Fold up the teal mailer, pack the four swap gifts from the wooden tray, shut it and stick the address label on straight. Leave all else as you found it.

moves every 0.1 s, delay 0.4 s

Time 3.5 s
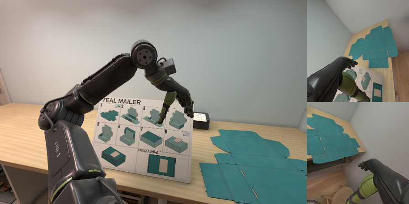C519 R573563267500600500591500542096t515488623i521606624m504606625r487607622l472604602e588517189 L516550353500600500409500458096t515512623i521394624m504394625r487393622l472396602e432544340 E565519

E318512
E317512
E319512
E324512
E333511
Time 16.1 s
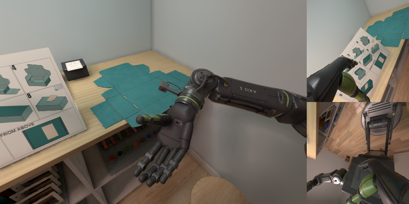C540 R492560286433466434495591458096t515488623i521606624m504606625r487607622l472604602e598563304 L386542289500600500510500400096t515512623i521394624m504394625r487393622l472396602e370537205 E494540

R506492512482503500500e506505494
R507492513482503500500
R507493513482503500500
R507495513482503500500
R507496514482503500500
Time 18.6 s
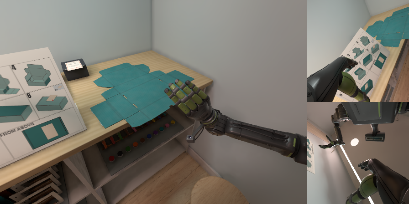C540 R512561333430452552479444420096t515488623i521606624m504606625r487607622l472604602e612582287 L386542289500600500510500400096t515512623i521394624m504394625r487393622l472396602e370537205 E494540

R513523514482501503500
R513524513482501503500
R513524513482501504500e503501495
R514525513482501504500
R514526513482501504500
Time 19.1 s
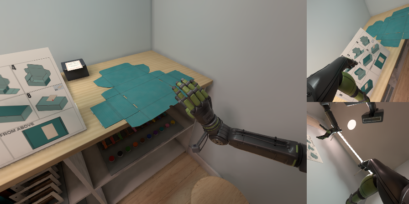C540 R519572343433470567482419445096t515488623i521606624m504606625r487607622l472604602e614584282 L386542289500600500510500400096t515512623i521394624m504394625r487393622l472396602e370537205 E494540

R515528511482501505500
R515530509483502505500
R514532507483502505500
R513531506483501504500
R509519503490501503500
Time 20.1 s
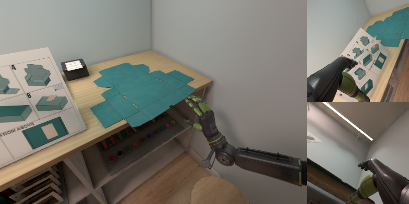C540 R533602354436506577495400504096t515488623i521606624m504606625r487607622l472604602e616589276 L386542289500600500510500400096t515512623i521394624m504394625r487393622l472396602e370537206 E494540

R500499501
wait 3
R493507509500499500500
R486514518e483512518
R483515520500498501500
R484514519
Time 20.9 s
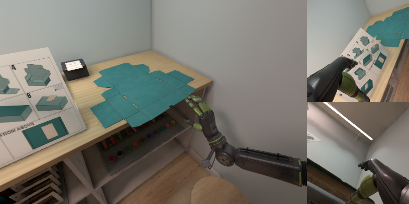C540 R533603354437507577496400505096t515488623i521606624m504606625r487607622l472604602e616589276 L386542289500600500510500400096t515512623i521394624m504394625r487393622l472396602e370537206 E494540

R485513517501499500500
R487510516501499500500
R488509516
R489508516
R490507515
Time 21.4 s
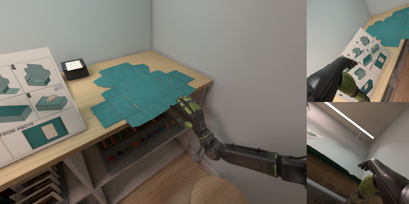C540 R525610363435506576496400504096t515488623i521606624m504606625r487607622l472604602e608594283 L386542289500600500510500400096t515512623i521394624m504394625r487393622l472396602e370537205 E494540

R491506513
R493505510
R496504507
R498505504
R499506502
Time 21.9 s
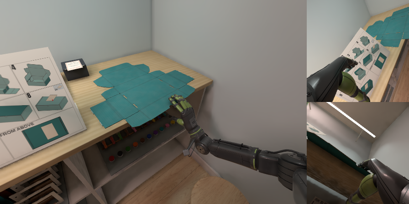C540 R519614371434505575496400504096t515488623i521606624m504606625r487607622l472604602e598599290 L386542289500600500510500400096t515512623i521394624m504394625r487393622l472396602e370537205 E494540

R500507501i500496501
R500508501i500495502
Ri500494502
Ri500494502
Ri500492503
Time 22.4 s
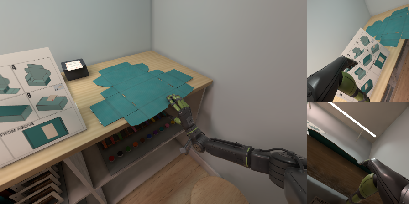C540 R517616374434505575497400503096t515488623i521610623m504606625r487607622l472605602e594601293 L386542289500600500510500400096t515512623i521394624m504394625r487393622l472396602e370537206 E494540

Rl500498501
Ri499493503
R502505499i499491503l500498501
R504505497i499490503
R505505496
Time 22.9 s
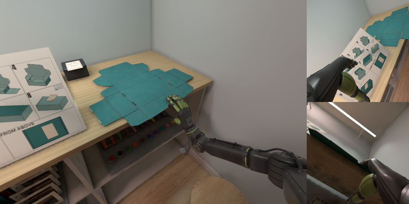C540 R517617375434505575496400503096t515488623i521609623m504606625r487607622l472606601e593602293 L386542289500600500510500400096t515512623i521394624m504394625r487393622l472396602e370537206 E494540

R506505494
R506506494l500501500e503498498
R506506494i500496501
R506505494
R506505494i501498501
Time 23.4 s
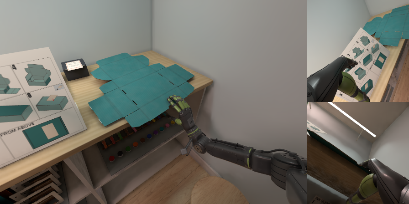C540 R518616373434505575496400504096t515488623i521604625m504606625r487607622l472603603e595601292 L386542289500600500510500400096t515512623i521394624m504394625r487393622l472396602e370537206 E494540

Ri501499500
hold
R501503499i499500500
Ri500501500
hold
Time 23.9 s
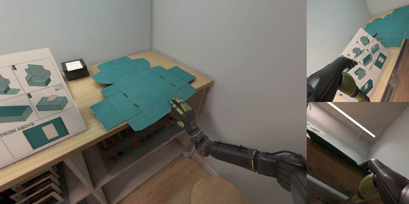C540 R520617370434505575496400504096t515488623i521602625m504606625r487607622l472603603e597601290 L386542289500600500510500400096t515512623i521394624m504394625r487393622l472396602e370537206 E494540

hold
hold
hold
R501495499t500505501i500499500m500495500r500495500l500496502
R500488499501500501500t500511501m500489500r500489500l500491504
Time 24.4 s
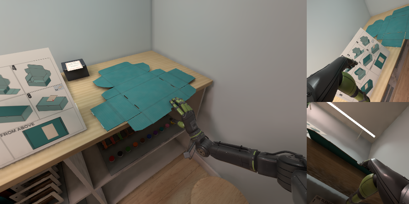C540 R520618370434505575496400504096t515488623i521606624m504606625r487607622l472603603e597601290 L386542289500600500510500400096t515512623i521394624m504394625r487393622l472396602e370537206 E494540

R500485500t500513501m500488500r500488500l500490505
R501485500t500513500i500503499m500488500r500488500l499503499
R501485500t500512500m500488500r500488500l499507497
R500487500501500501500t500513500m500488500r500488500
R501488500t500514500m500488500r500488500
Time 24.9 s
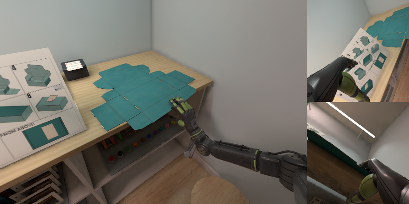C540 R520615370434505575497400503094t515493624i521603625m504601625r488601622l473598606e598600289 L386542289500600500510500400096t515512623i521394624m504394625r487393622l472396602e370537205 E494540

R501489500t500512500m500488500r500488500
R501491500t500509500m500488500r500488500
R501493500501500501500t500501500m500495500r500495500
R500495500t500501500m500495500r500495500
Rt500501500m500495500r500495500
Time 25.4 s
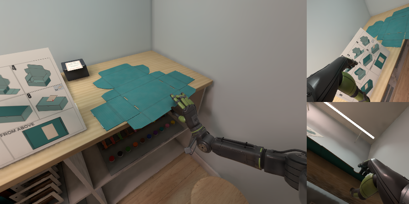C540 R520607370434503575498400502061t515516624i521604625m504580625r488580622l472600605e601597289 L386542289500600500510500400096t515512623i521394624m504394625r487393622l472396602e370537205 E494540

R500499500
Rt500502500m500495500r500495500
Rt500502500m500495500r500495500
Rt500502500m500495500r500495500
Rt500502500m500495500r500495500
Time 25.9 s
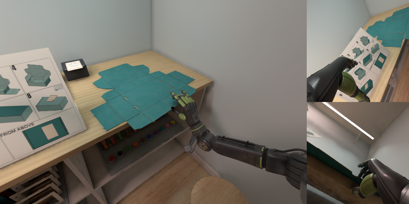C540 R520605370434502575499400501050t515521624i521604625m504568625r488568622l472600605e602597289 L386542289500600500510500400096t515512623i521394624m504394625r487393622l472396602e370537205 E494540

Rt500503500m500495500r500495500
Rm500495500r500495500
Rt500503500m500495500r500495500
Rt500503500m500494500r500495500
Rt500503500m500494500r500494500
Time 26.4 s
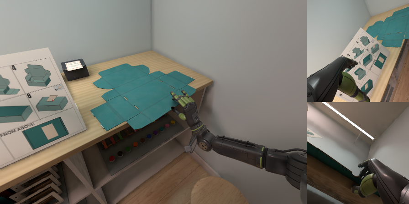C540 R520605370434502575499400501044t515524624i521604625m504561626r488561622l472600605e601597289 L386542289500600500510500400096t515512623i521394624m504394625r487393622l472396602e370537205 E494540

Rt500503500
R501496500t500503500m500499500
R501490499t500503500m500500499r500499499
R502485498501500501500t500503500e506492501
R503484498t500499499i500499500m500499499r499506500
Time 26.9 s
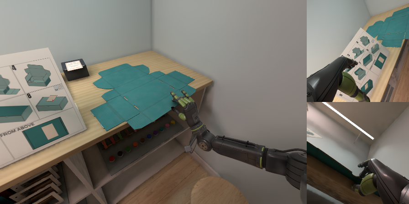C540 R520605370434502575499400501036t515528624i521604625m504553626r488554622l472600605e601597289 L386542289500600500510500400096t515512623i521394624m504394625r487393622l472396602e370537205 E494540

R503484499t500506498i500495502m500497499r500521500
R502484499t501517494i500490503m500494498l500499500
R502484498t503528489i499486503m501492496l500499501
R502484498501500501500t503525489i499486502m501492496l501500500
R501488498t503521491m501489494r500497500l500503499
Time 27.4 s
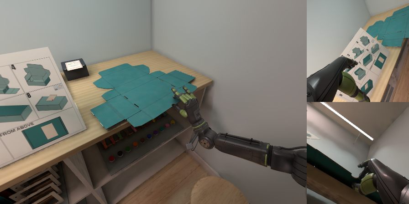C540 R521599369434501575499400501032t515530625i521603625m504552625r487552621l472600605e604593289 L386542289500600500510500400096t515512623i521394624m504394625r487393622l472396602e370537205 E494540

R501494499t502517492i500495500m500486493r500496499l500501500
Rt501516493l500499501
Rr500499500
Rm497486492
Rt500518492l500498501
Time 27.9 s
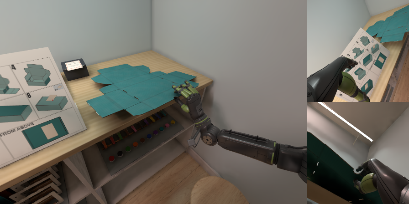C540 R521591368434500575500400500012t516541621i520585629m505552625r488571621l472601604e606591288 L386542289500600500510500400096t515512623i521394624m504394625r487393622l472396602e370537205 E494540

Ri499499500m498486492r500501500l500498501
hold
Rm502485492r500499500l500498501
Ri500499500r500497500
hold
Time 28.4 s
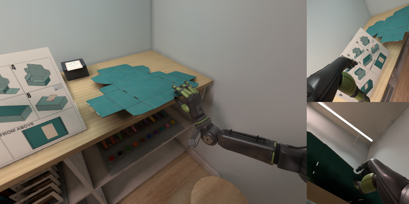C540 R521591368434500575500400500011t516541622i520583629m504552625r488568621l472597606e606591288 L386542289500600500510500400096t515512623i521394624m504394625r487393622l472396602e370537205 E494540

Rm503484492r500499500l500498501
Rr500501500
hold
Rt501518492m501484491l501498501
hold
